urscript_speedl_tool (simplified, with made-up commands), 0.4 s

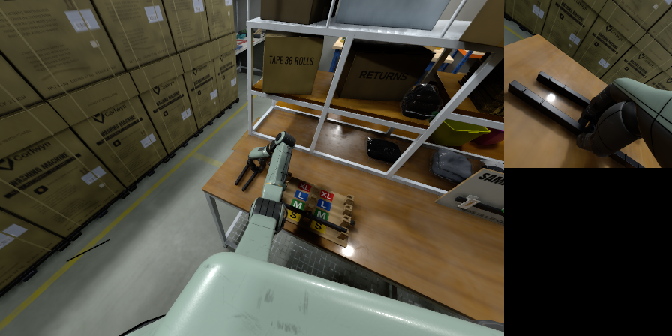R 28 702 627, 0 100 0, -85 0 52, 9, tips 19 39 149, 31 66 150, 9 66 151, -13 49 79. Base. Head -75 48. Camera 725, 0 74 67, 100 0 0

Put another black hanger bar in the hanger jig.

speedl(in_tool([-0.001, 0.000, -0.026, 0.00, 0.00, 0.00]), a=5)
rq_move(255)
set_thumb([0.003, 0.040, -0.013])
set_index([-0.004, -0.019, -0.006])
set_middle([-0.001, -0.020, -0.007])
set_ring([0.000, 0.000, -0.011])
set_base([0.000, 0.000, 0.000])
set_head([0.00, 0.00])
